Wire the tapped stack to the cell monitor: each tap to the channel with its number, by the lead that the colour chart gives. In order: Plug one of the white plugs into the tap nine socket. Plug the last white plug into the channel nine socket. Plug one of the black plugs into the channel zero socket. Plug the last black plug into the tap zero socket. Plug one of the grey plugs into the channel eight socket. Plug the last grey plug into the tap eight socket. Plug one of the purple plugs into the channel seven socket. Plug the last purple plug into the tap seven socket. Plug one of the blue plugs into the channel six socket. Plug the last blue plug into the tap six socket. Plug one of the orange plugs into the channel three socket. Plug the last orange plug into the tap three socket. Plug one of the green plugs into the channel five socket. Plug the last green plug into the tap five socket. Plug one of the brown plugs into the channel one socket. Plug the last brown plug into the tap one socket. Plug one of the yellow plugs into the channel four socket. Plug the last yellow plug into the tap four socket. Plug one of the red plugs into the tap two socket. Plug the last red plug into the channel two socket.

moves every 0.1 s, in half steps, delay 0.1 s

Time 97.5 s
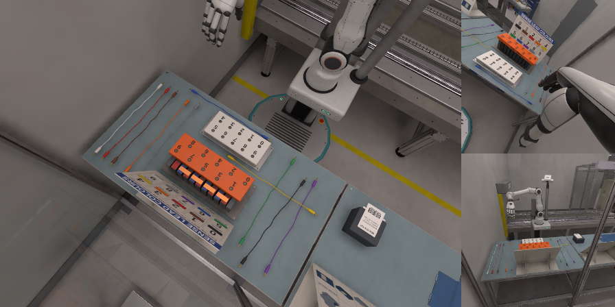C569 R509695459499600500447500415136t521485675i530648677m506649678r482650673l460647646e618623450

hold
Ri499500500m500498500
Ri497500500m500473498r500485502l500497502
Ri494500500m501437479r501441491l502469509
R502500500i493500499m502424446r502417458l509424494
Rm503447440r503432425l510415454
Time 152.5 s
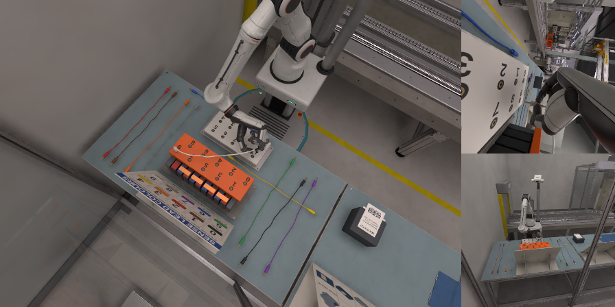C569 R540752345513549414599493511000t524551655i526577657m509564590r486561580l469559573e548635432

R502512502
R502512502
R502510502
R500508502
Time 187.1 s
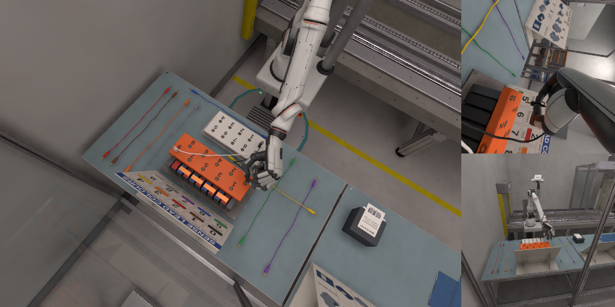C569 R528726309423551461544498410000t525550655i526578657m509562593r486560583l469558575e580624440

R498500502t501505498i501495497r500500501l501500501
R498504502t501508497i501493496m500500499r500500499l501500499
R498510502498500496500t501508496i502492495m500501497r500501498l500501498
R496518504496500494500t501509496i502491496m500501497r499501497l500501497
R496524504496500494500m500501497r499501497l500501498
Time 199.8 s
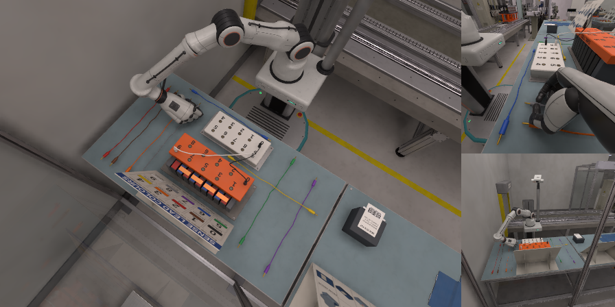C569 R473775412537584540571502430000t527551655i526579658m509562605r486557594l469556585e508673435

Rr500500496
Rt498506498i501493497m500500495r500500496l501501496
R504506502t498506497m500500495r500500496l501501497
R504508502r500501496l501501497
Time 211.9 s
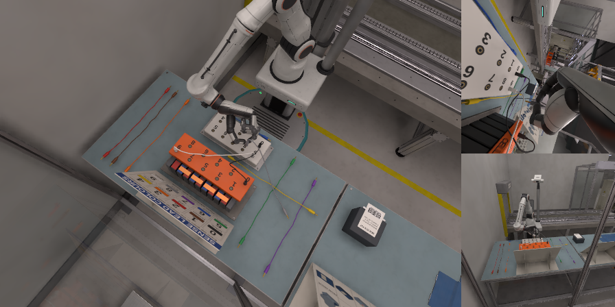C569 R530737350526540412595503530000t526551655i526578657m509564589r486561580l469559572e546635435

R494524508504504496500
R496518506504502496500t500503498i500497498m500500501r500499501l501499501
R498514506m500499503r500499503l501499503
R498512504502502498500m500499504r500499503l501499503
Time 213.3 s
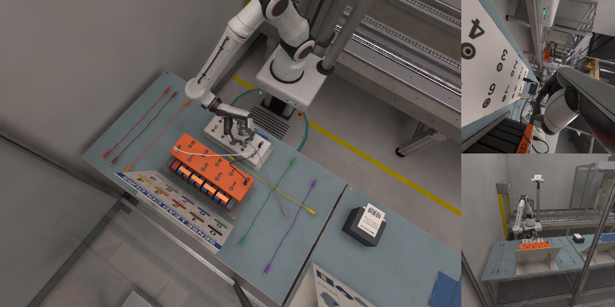C569 R529746353526543413596497527000t526551655i526578657m509562594r486560584l470558576e540639433

hold
hold
R502502502498500498500t500505498i501495498m500500501
R504508502498500496500t501508497i502493497m500501499r499500499l500500499
R504518502494500494500t501509496i502492496m500501497r499501497l500501498
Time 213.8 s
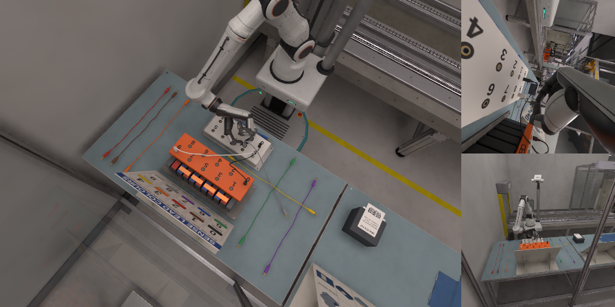C569 R529746352526542413596496527000t526551655i526578657m509562594r486560584l470558576e540639433

R504526502492500492500l500501497
R504528502492500492500m500501497r500501497
R504526500494500494500r500501498l500501498
R504520502
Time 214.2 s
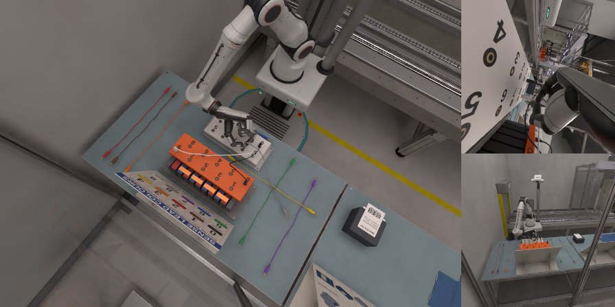C569 R530751352528537411596492528000t526552655i527578657m509563591r485560581l469559573e534644430

R502514502
R500510502
R500510500
R502508500
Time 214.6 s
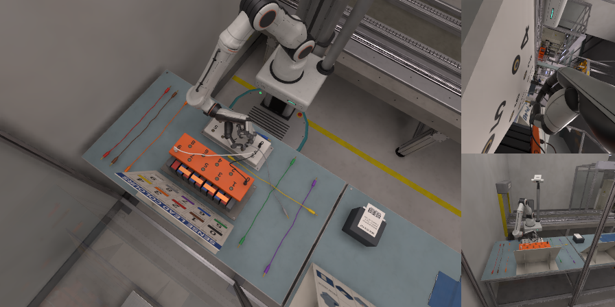C569 R530755352529535411596491528000t526552655i527578657m509564590r486561580l469559572e532646429

R502508502t502510495i501491495m500500499
Rt503511495i501489494
Rt504513494i502487493
Rt504515493i503486493
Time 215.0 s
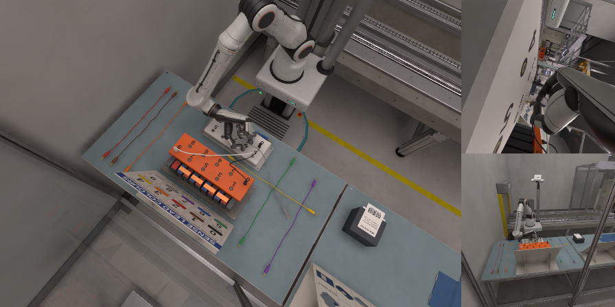C569 R530756353529535411596492528000t525552654i526578657m509564589r486561580l469559572e531647428

Rt504517492i503484492
Rt504518491i503483490
Rr500500499
Rt504516492i503485491
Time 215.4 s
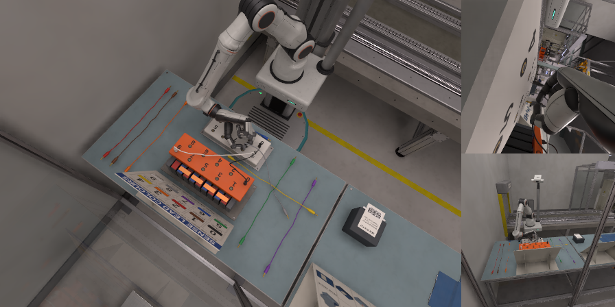C569 R530756353529535411596492528000t525552655i526578658m509564589r486561580l469559572e531647428

R502498500t504513494i500487492
R500492500t504511495i499488493
R502484500t503509495i499490494
R502478500t501506497i500494497m500500499r500501499
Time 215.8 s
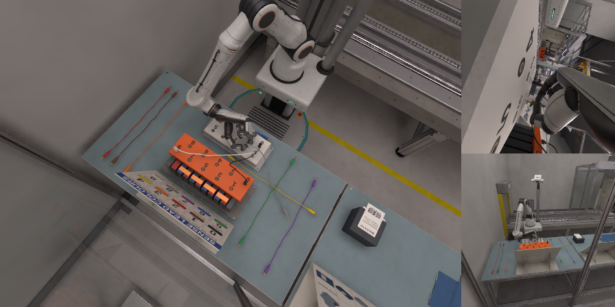C569 R530756352529535411596491528000t526552655i527578658m509564589r486561579l469559572e532647429

R502476500t500504498i501496498m500500501r500501500
R500476502r500500501l501499501
R500478502m500499503r500499502l501499502
R502482502t500504498m500499503r500499503l501499503
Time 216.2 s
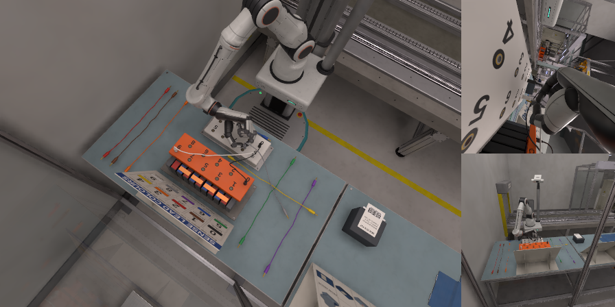C569 R530751352529536411596492528000t526552655i526578658m509564590r486561580l469559572e534644430

R502486500i500497498m500499503
R502492500r500499502
R500496502t501503498m500500502
Rl501499501
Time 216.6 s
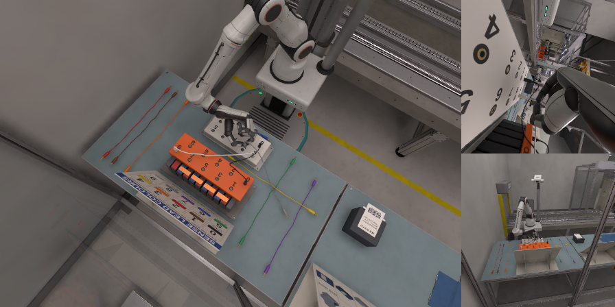C569 R530748352529536411596492528000t525552655i526578657m509562593r486560583l469558575e536643431

hold
hold
hold
R500502502500500502500
R500506504502500508500
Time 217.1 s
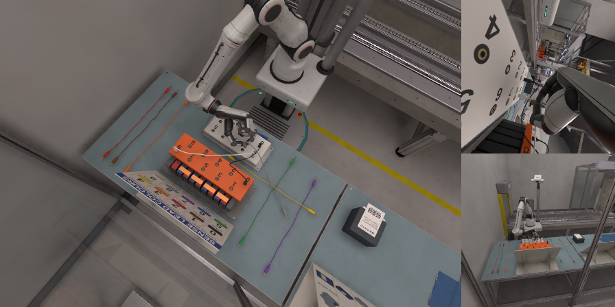C569 R530748352529535411596492528000t526551655i526578657m509563594r486559584l470557576e536643431

R500512506504500516500
R498518506508500520500
R498520504508500518500t501504498i501496498l500501500
R500520502506500512500t501505498i501495498m500500499r499501499l500501499
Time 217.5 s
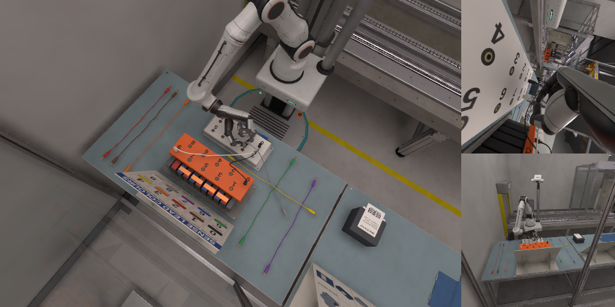C569 R529752353525541412596502528000t526551655i526578657m509563594r486559584l470557576e539640432

R502516502t501506498m500501497r499501497l500501498
R500512502i501494497l500501498
R500510502i501495497m500501497r500501497l500501498
R500510502t500504498i500497498m500500499r500501499
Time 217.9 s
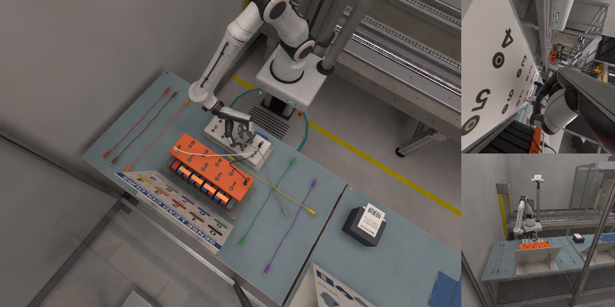C569 R529755353523544413596504528000t526551655i526578657m509563591r485560581l469559574e538641431

R502510502t500503498m500499501r500500501l501499501
R502508502m500499503r500499503l501499502
Rm500499503l501499503
Rt501504499
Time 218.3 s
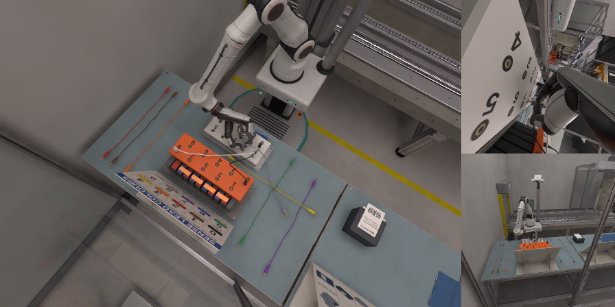C569 R529758353523544413596504528000t525551654i526578657m509563592r486560583l469558575e537642431

Ri501496498l501500500
Rt502505498i501495498m500501499r500500499
Rt502507497i501493497r500500498l501501499
R500506500t503512494i502489494r500500499l500500499
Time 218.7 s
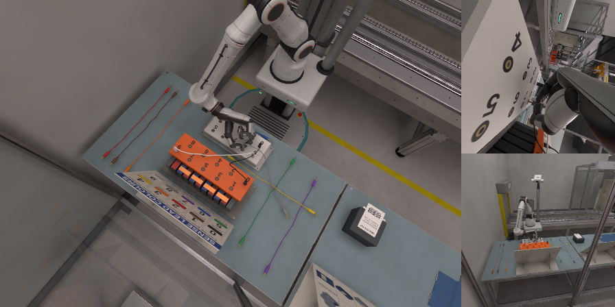C569 R529758353523544413596504528000t525551655i526578657m509562593r486560583l469558575e537642431

R500512502t503518491i503483491r500501499l500500499
R500516502t503519491i503483490m500500498r500501498
R498516500i501482489m500501498l500501498
R496518500t503518490m500501498r499501498
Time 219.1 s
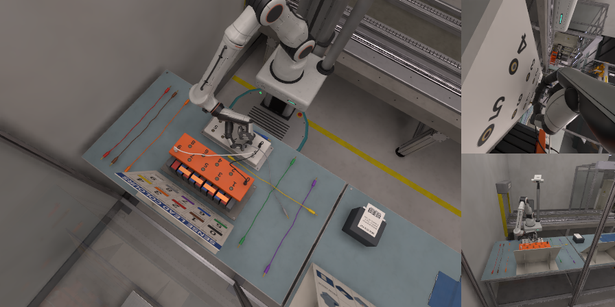C569 R529759354523544413596504528000t524552655i535578658m509563592r486560582l469558574e536643430

R498522500
R498518500
R500516500
R500514500
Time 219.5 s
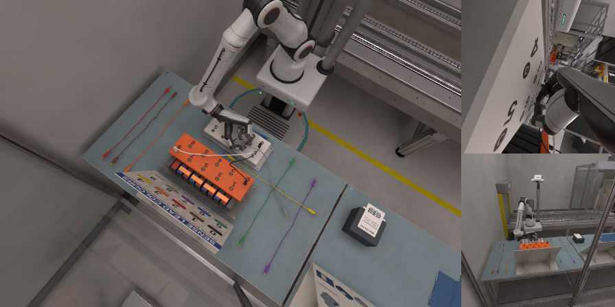C569 R529762354523544413596504528000t522552655i526578657m509564590r485561580l468559573e534644429

hold
hold
R500506500t503509496i502490495
R500500500t500499500i500499500
Ri500501500
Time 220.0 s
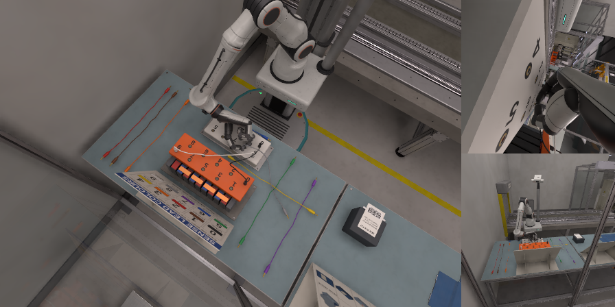C569 R529763354523544413596505528000t521552655i526578657m509564590r485561580l468559573e534644429

R500500502t500498500i500502500
Rt500498500i500503500
Rt500497500i500503500
Rt501492500i498511499m500499506r500497504l501498503
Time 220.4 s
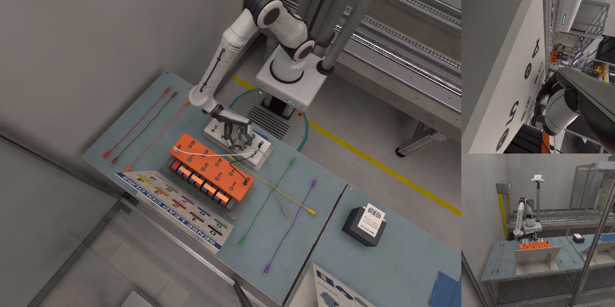C569 R528763354523544413596504528001t521550655i526580657m509564590r485561580l468559573e534644429

Rt502493500i498514499m500499508r501496505l501497505
Rt502496500i498513499m500500508r500498509l501497508
Rt502499500i500504500m499499508r500499507l501499506
R500498502i500498500m499499507r500500506l501500504
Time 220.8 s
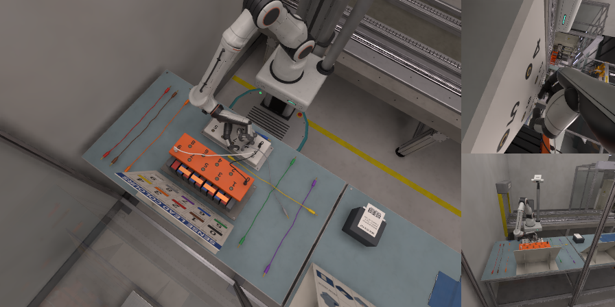C569 R529763354523544413596504528015t523543655i524594656m509563598r486557586l469556578e534644429

Ri501496501m500499505l501500502
Ri500497500r500500503l501500503
Ri500498500
R502494500m500500501
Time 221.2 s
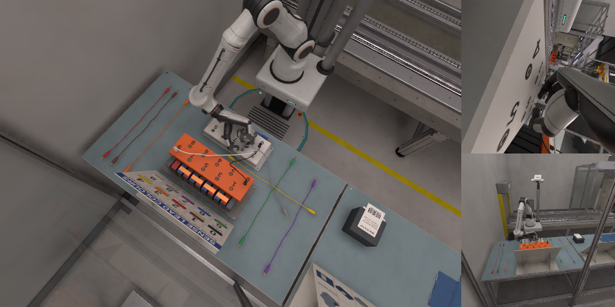C569 R528763354523544413596504528013t524542655i525592657m509562605r486557592l470556583e534644429

R502484498
R502474496
R502470494
R504472496
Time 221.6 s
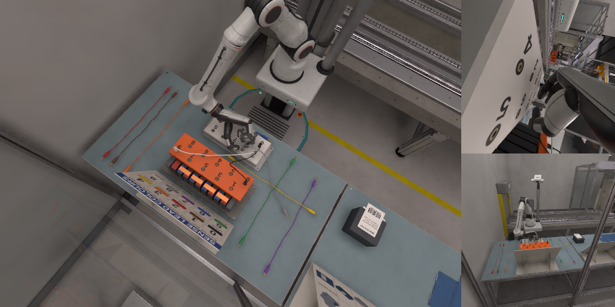C569 R529760353523544413596504528013t524543655i524591657m509562605r486557593l470556584e536643430

R504478498
R502486500
hold
hold
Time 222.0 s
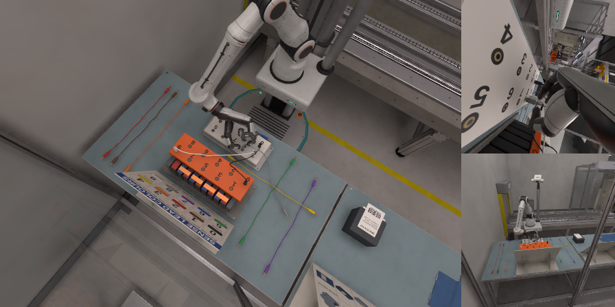C569 R529755352523544413596505528013t524543655i524591657m509562605r486557593l470556584e539640431

R500500500
hold
Rt500504500i500495500
hold
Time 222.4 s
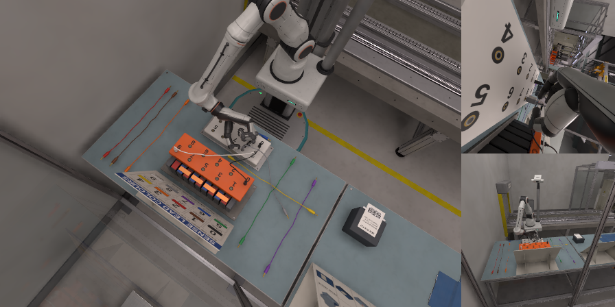C569 R529755352523544413596504528013t524543655i524591657m509562605r486557593l470556584e539641431

Rt500504500i501495500
Rt500503500i501495500
Ri501495500
Rt500503500i500495500
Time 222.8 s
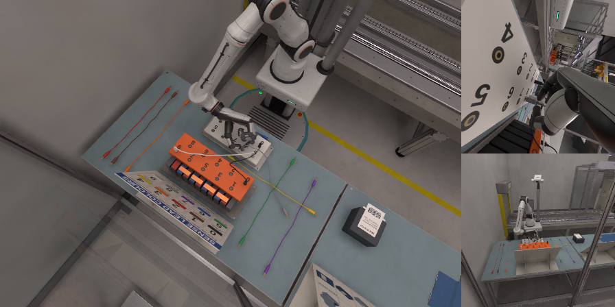C569 R529755352523544413596504528005t524547655i525585657m509562605r486557593l470556584e538641431

Rt500503500i500495500
Rt500504500i500495500
Rt500504500i501494500
Rt500504500i501494500
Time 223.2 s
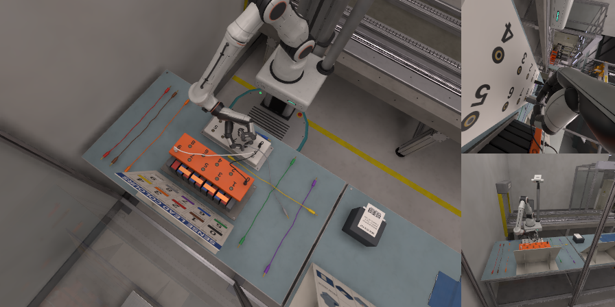C569 R529755352523544413596504528000t524551655i526579657m509562605r486557593l470556584e538641431

Rt500504499i500499499
Rt501504498i501495497
Rt501511494i502488493m500500496r500500497l500500497
Rt502515492i503483491r500500496l501500496
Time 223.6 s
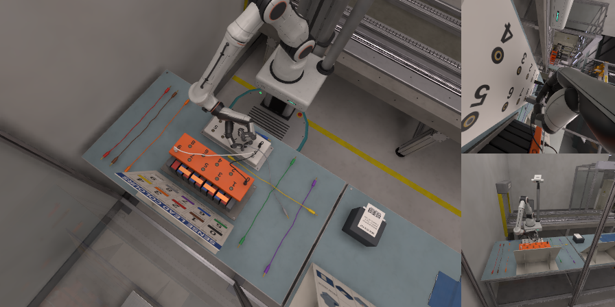C569 R529755352523544413596504528000t524554655i526577657m509562605r486557593l470556584e539641431

Rt501511494i502487493m500500495r500500496l501501496
Rt501509496i501490495m500500495r500500496l501501496
Rt501511495i502488493r500500496
Rt501509496i502490495m500500496r500501496l500501497
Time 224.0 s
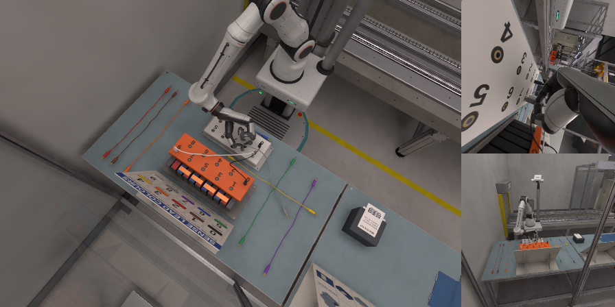C569 R529755352523544413596504528000t524554655i526576657m509562599r486557588l470557579e539641431

Rt501511494i502488493m500500496r500501496l500501497
R500502502t501514493i502485491m500500496r500501496l500501497
R500504502t502513493i503486492m500500496r500501496l500501497
R500508502t502514493i502485491m500501496l500501497
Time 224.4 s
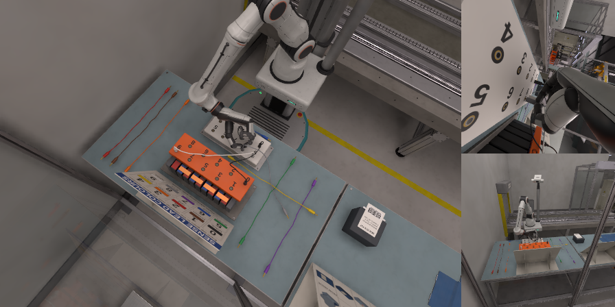C569 R529755352523544413596504528000t524554655i527576658m509562594r486558583l470558575e538641431

R500514502t501515492i501483490r499502498l500501498
R500516502t502517491i502482489m500502498r499502498
R498514502500500502500t502518490i502481488
R500512502r500502499
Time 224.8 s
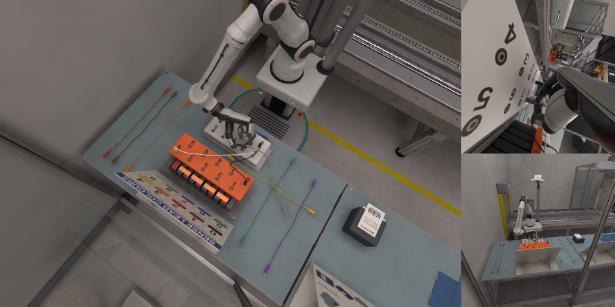C569 R529756352523544413596504528000t523554655i526576658m509563590r486560580l469559572e538641430

R500514502
R500516502
hold
R500516502
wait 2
R500508502t504515492i504484490m500499501r500499501l500500501
R500500502t502505497i501496495m500501504r499500504l502497503
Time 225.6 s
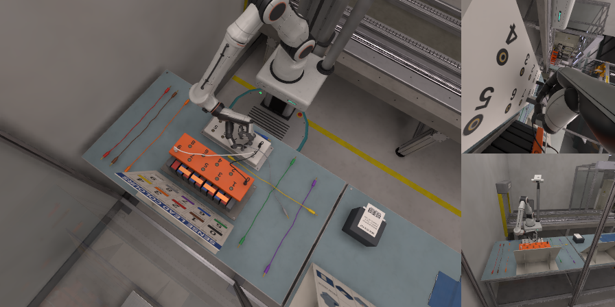C569 R529757352523544413596505528000t523555655i526576658m509564589r486561579l469559572e538641430

Rt502493499i499510498m500496510r500495508l501498506
R500500504t501488501i498514499m499498514r500498507l501498507
Rt500486503i498514501l500499505
Rt500493501i499507501m500502505r500500503
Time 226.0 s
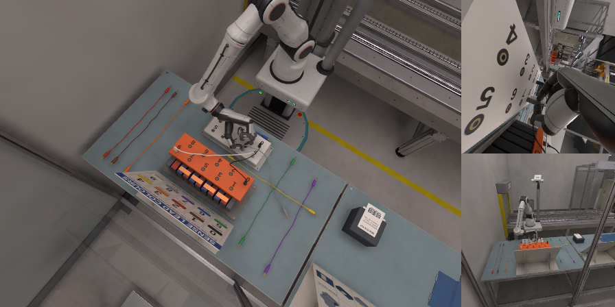C569 R529757352523544413596505528007t524546655i525588656m509561602r486558588l470556579e538641431

Ri500501500m500501502r500500503l500500502
Rt500501499m500500501r500500503l501500502
Rr500500503l501500502
Rl501500502
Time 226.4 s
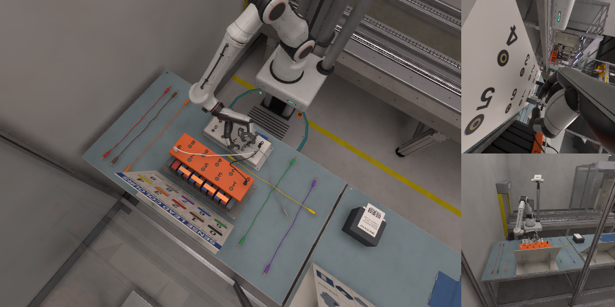C569 R529757352523544413596505528014t524542655i525591657m509562605r486558591l469556582e538641431

Rr500499502l500500502
hold
R500498502
R500492508500502500500
R498484514
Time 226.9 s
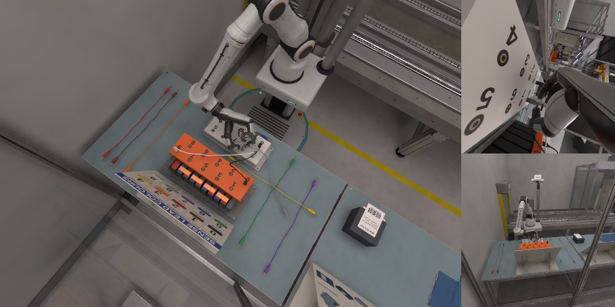C569 R529756352523544413596505528013t524542655i525591657m509562605r486557594l469556584e538641431

R498474520498506502500
R500464520496512502500
R512450514496526496500
R526440500498538488500
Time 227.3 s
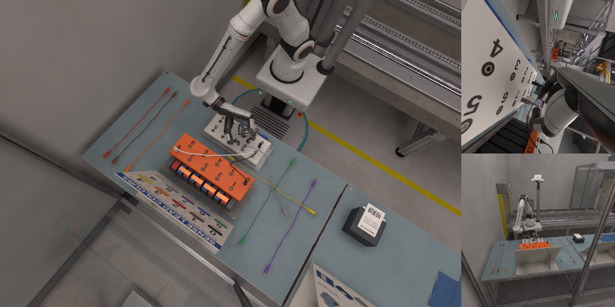C569 R528751356518543412597506523013t524542655i525591657m509562605r486557594l469556584e542637435

R542450475500546480500
R553470449502546472500
R563486425506542464500
R571492409511538460500
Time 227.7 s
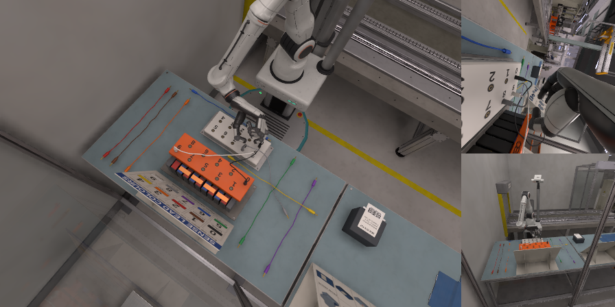C569 R535741350494544410599492490013t524542655i525591656m509562605r486557594l469556584e557628442

R571500407519534462500
R565504415522534464500
R553504429522538468500
R541504447520542470500
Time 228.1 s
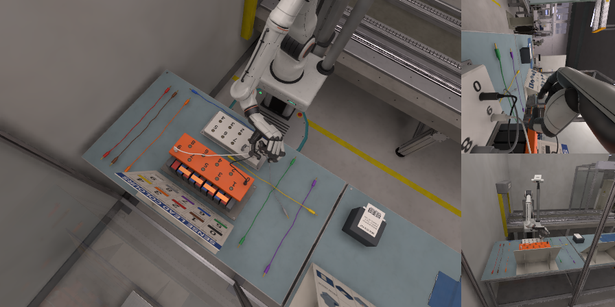C569 R548742331484559421586470460013t524542655i525591656m509562605r486557594l469556584e567627438

R531502460518544472500
R524502466514546470500
R522502470510546470500
R518504474508544468500
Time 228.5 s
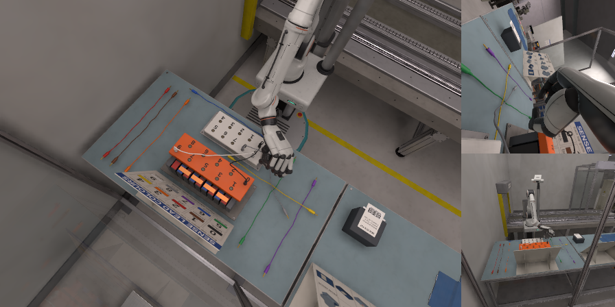C569 R555744321475575438559461429013t524542655i525591656m509562605r486557594l469556584e575625440

R516502474504544466500
R516504474502544466500
R516506474500542466500
R516508474496540466500
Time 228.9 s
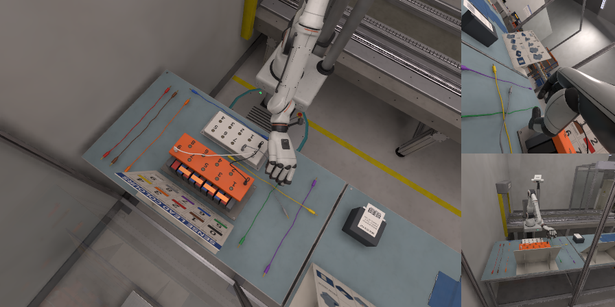C569 R559746316477584451521455413013t524542655i525591656m509562605r486557594l469556584e579625439

R516510474494540466500
R516512472494542464500
R514512472496542464500
R514514472497542462500
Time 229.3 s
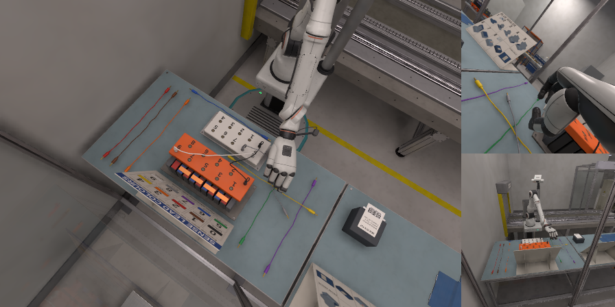C569 R563749310488588454476453415013t524542655i525591656m509562605r486557594l469556584e582627431

R512516474497540462500
R512516476499540460500
R510518480501538458500
R508518482501538458500
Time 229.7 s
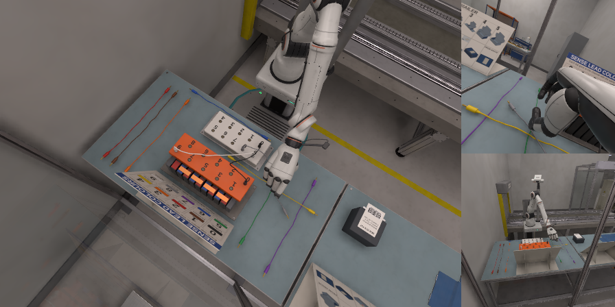C569 R567752304502589454439465429013t524542655i525591656m509562605r486557594l469556584e583629425

R506520484501536458500
R504520488501534460500
R502520492500530466500
R502520494500524474500
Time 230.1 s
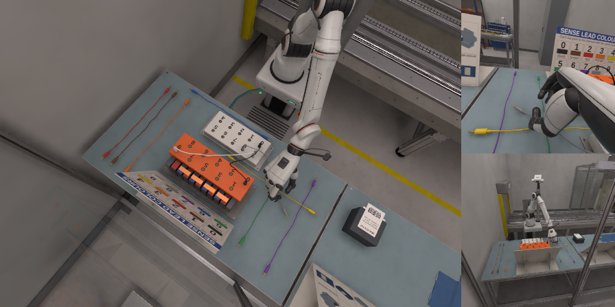C569 R569756301517586452417486446013t524542655i525591656m509562605r486557594l469556584e584631421

R502520496502516482500
R500518498502508490500
hold
R498500502
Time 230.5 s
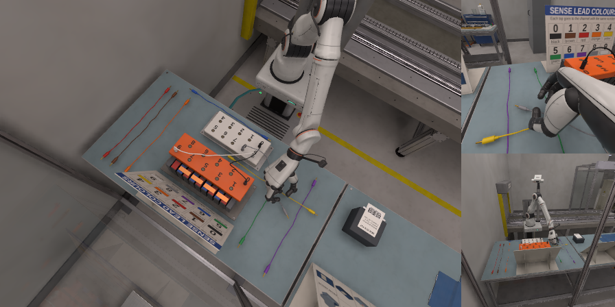C569 R569761299523584450410500457013t524542655i525591656m509562605r486557594l469556584e584633417

R500498502500500500500
R500498502
hold
hold
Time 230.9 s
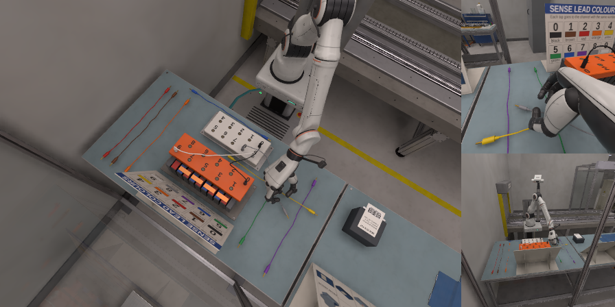C569 R570761299523584450410500457013t524542655i525591656m509562605r486557594l469556584e584633417

hold
R498498504
R496498504
hold
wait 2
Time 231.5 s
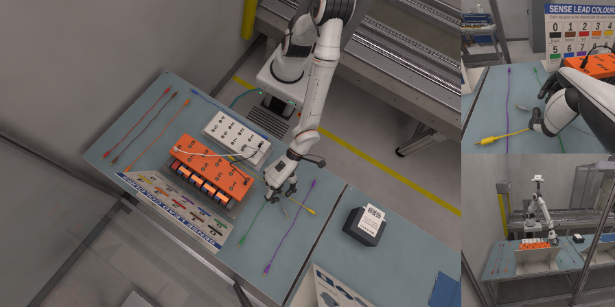C569 R569761299523584450410500457013t524542655i525591656m509562605r486557594l469556584e584633417

R502500498
R504502490
R508510476
R512518466500502500500
R517526460
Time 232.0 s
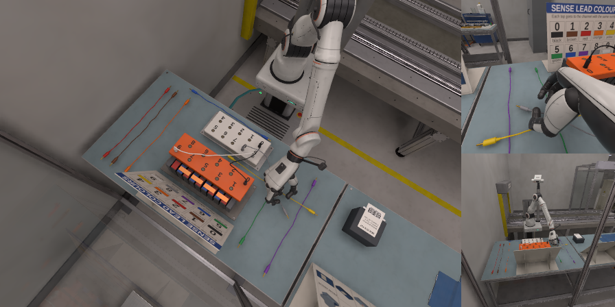C569 R570763295523584451409500458013t524542655i525591656m509562605r486557594l469556584e584636412

R517532460500502500500
R512538472
R504538488498502500500
R500528498
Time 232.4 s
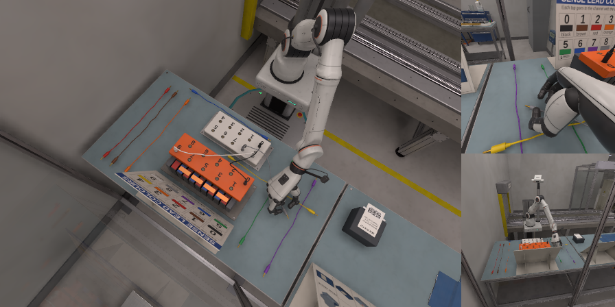C569 R573770288523584451409501459013t524542655i525591656m509562605r486557594l469556584e586641405

R500518502
R500512504
R500510504
hold
